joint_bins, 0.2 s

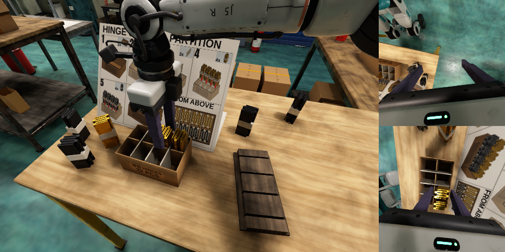R joints 112 3 -104 80 -66 83 5, 447 41 93, 0 0 -100, 92 -39 0, 56. L joints -6 123 22 89 123 -103 11, 376 461 256, 0 0 -100, 0 100 0, 128. Torso joints 294. Base. Head -3 45. Camera 151 -4 415, 71 -4 -71, -5 -100 0

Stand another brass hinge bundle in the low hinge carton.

131 128 131 126 130 132 127 111 128 128 128 128 128 128 128 255 128 128 128 128 128 128
